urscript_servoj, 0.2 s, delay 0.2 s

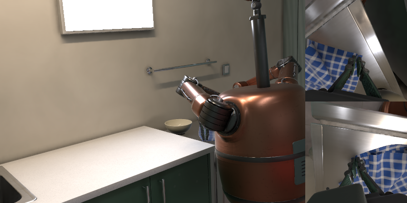R joints 98 88 -120 76 -63 64 -28, 559 -554 871, 1 0 -100, -40 92 0, 3. L joints 113 -2 -100 56 114 -64 30, 603 -262 872, 8 -8 -99, 72 70 0, 7. Torso joints 336. Camera -757 1189 1494, 77 -61 -19, -63 -78 -7
servoj([1.7168, 1.5388, -2.0881, 1.3232, -1.0989, 1.1138, -0.4828]) # right
rq_move(249) # right
servoj([1.9801, -0.0404, -1.7422, 0.9790, 1.9888, -1.1244, 0.5203]) # left
rq_move(242) # left
set_torso([0.336])

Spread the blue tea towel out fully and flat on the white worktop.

servoj([1.7513, 1.5616, -2.0765, 1.3402, -1.1109, 1.1556, -0.4719]) # right
rq_move(246) # right
servoj([2.0065, -0.0242, -1.7205, 1.0025, 1.9936, -1.1436, 0.5350]) # left
rq_move(255) # left
